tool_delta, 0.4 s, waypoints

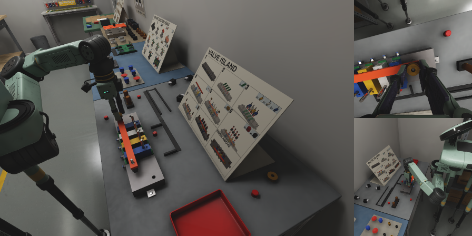R -256 417 545, 0 100 -1, -18 1 98, 29. Base. Camera 517, -4 64 77, 100 6 0

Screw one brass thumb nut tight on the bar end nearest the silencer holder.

R500501500500500437506 B500500500
